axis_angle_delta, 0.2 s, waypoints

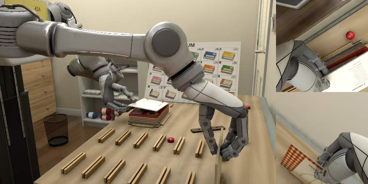R 892 -339 959, 1 0 -100, 100 9 1, 2, tips 17 39 135, 26 58 136, 7 57 135, -12 60 131. L 550 10 919, 94 1 -35, 35 13 93, 9, tips 16 -36 134, 25 -62 136, 6 -61 135, -11 -59 132. Base. Camera 912 -821 1198, -36 90 -25, 93 36 -4

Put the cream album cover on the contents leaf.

right position: 0.0 0.0 0.0; gripper: 0.0; thumb: 0.1 1.4 -0.5; index: -0.2 -0.9 -0.4; middle: -0.1 -0.2 -0.2; ring: 0.0 -0.7 0.0
left position: -0.4 -0.2 -0.1; rotation: -0.08 1.00 0.00 3.6; gripper: 0.8; thumb: 0.0 -0.2 0.0; index: 0.0 0.0 0.0; middle: 0.0 0.0 0.0; ring: 0.0 0.0 0.0
base: 0.0 0.0 0.0
